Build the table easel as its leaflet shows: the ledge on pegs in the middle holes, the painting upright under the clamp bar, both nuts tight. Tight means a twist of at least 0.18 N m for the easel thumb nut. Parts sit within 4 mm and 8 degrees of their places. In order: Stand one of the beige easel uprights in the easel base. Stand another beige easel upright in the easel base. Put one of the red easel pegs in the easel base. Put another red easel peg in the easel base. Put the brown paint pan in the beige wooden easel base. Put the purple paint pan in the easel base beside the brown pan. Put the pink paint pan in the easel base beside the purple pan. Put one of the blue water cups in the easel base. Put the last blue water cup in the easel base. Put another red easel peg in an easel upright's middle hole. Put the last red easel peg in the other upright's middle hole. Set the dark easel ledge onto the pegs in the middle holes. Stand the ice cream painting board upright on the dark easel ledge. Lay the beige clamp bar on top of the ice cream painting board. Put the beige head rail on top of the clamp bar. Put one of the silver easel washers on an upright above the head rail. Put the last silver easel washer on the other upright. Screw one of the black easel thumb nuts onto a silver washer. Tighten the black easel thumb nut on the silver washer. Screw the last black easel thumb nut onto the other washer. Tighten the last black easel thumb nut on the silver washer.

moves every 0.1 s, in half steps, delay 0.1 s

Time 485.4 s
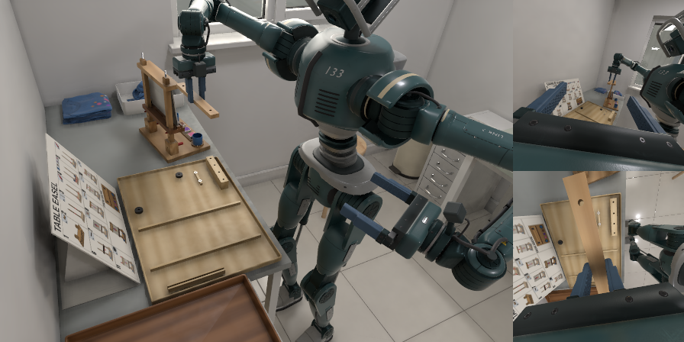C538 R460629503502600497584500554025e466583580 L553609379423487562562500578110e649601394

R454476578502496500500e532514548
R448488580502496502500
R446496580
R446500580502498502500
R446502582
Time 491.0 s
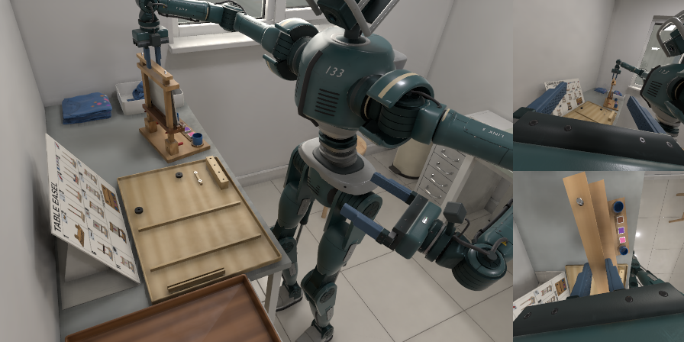C538 R414636571499600501579500561025e482598602 L553609379423487562562500578110e649601394

R500504500
R500506500
R500500500
hold
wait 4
R500500500500500500515
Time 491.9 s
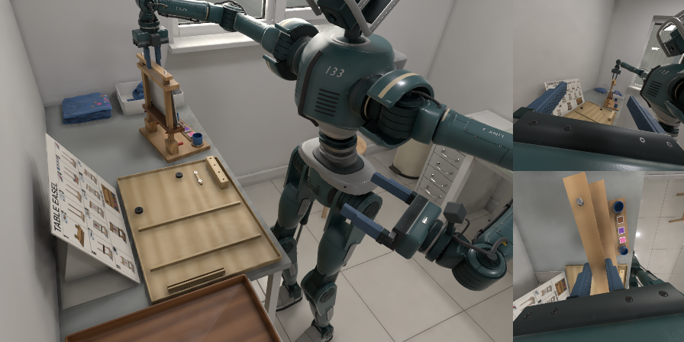C538 R414636571500600501579500561025e482598602 L553609379423487562562500578110e649601394

R500500500500500500511
hold
hold
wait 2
R502478500
R504456496500500500503
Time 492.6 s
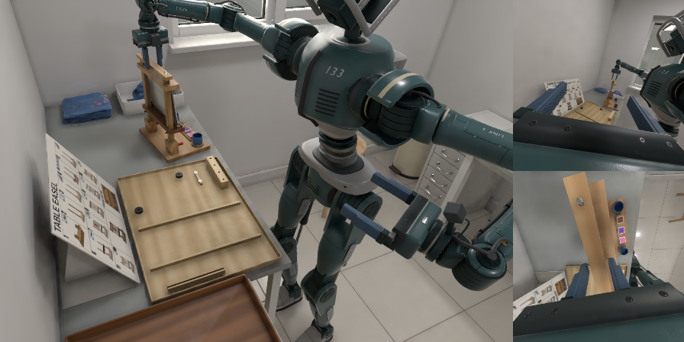C538 R414636571500600501579500561036e482598602 L553609379423487562562500578110e649601394

R518446478500502500500
R534450458500504500493
R548468440500504500500
R556488430500504500490
R560500426500506498500
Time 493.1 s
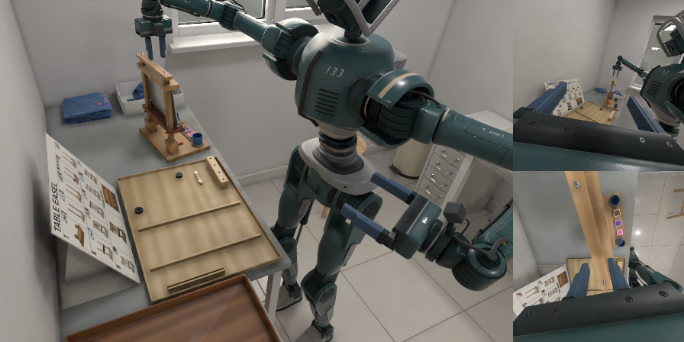C538 R422625562499600501580500559028e482597601 L553609379423487562562500578110e649601394

R562504426500506498497
R562504428500506498500
R560506428500506500500
R560510428498506500500
R558518428498506498496
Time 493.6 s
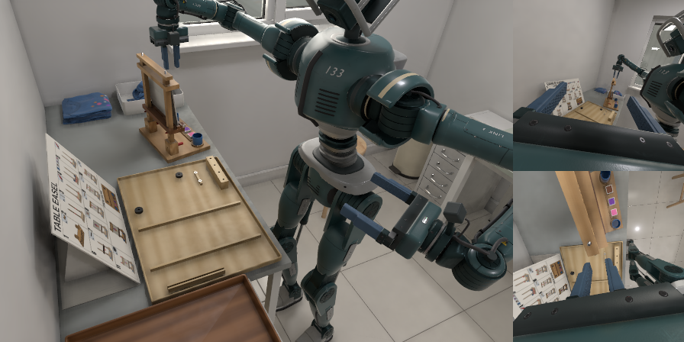C538 R438626543499600502584500555025e480596600 L553609379423487562562500578110e649601394

R552538436498508498500
R542558444500508498500
R532574456500508500500e492500492
R526584462500508500500
R522586466498508500500
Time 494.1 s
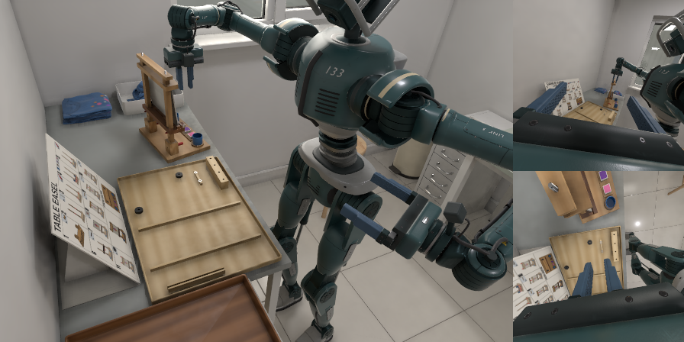C538 R449639528500600502587500549021e477596597 L553609379422487562562500578110e649600394

R520590468498506498500
R518590474498506500500
R516590482
R512590492500502500500
R508592498e490512490 Le500502500
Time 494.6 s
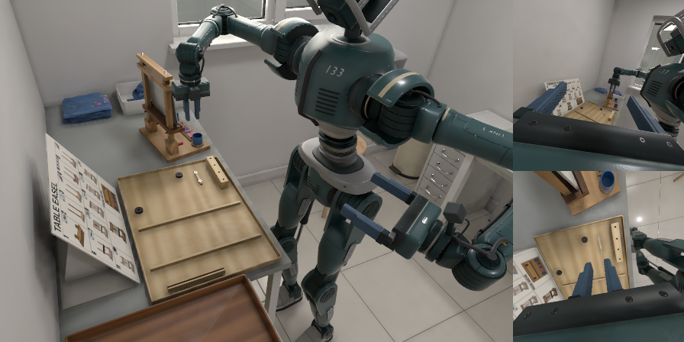C538 R454663522500600501590499544021e474600594 L553609379423487562562500578110e649600394

R504590500
R500590500
R498590500
R498590502
R498592502e482522476
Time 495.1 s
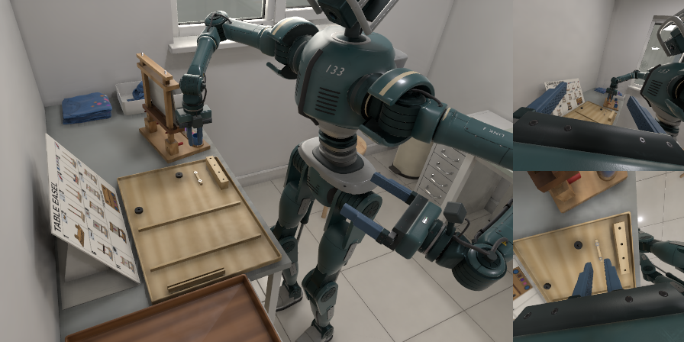C538 R455685522501600502590499544021e471604591 L553609379423487562562500578110e649600394

R498594502
R498584500
R500570500
R498552502
R500538502
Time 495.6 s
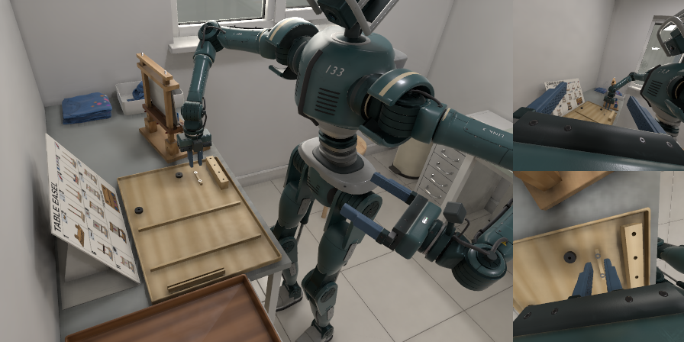C538 R454709522500600501590499544021e466612583 L553609379422487562562500578110e649601394

R500520502
hold
hold
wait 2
R498502498
R498506498
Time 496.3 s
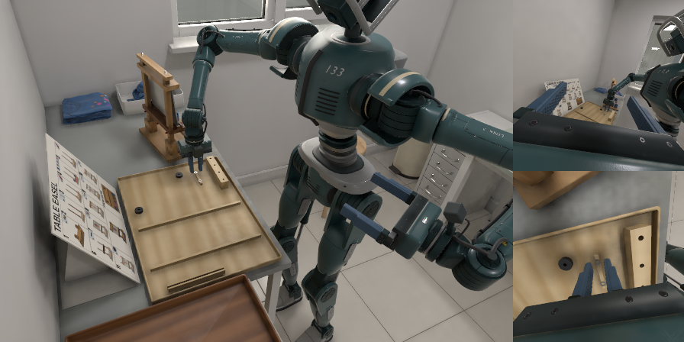C538 R454713522500600501590499544021e466613582 L553609379423487562562500578110e649601394

R498510500
R498510500e494498494
R500510500 Le500498500
R498508500
R500508502
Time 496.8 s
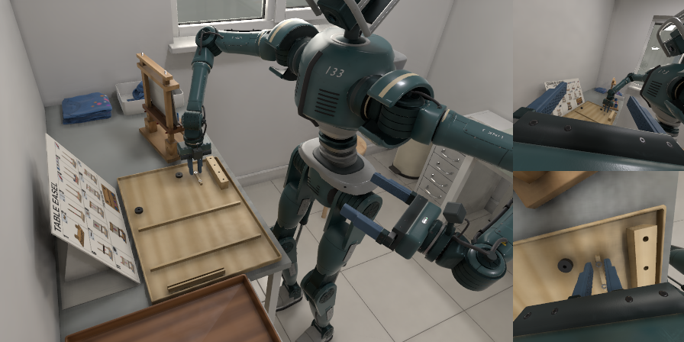C538 R454715522500600501590499544021e464613580 L553609379422487562562500578110e649601394

hold
hold
hold
R500500500500500500497
hold
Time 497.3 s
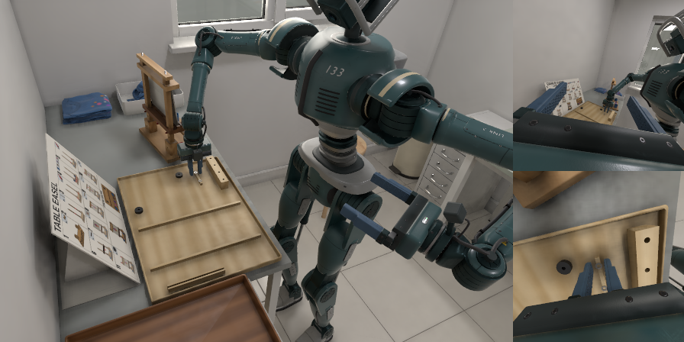C538 R454716522500600501590499544020e464613580 L553609379423487562562500578110e649600394

R500500500500500500497
hold
R500500500500500500497
hold
R500500500500500500497
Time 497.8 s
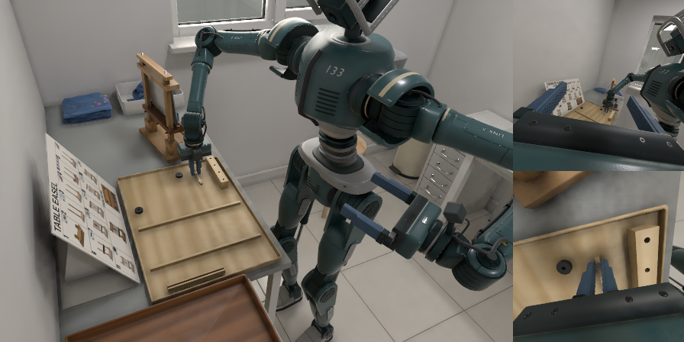C538 R454716522500600501590499544012e464613580 L553609379423487562562500578110e649600394

hold
hold
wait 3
R500478500
R502454498
R502426500
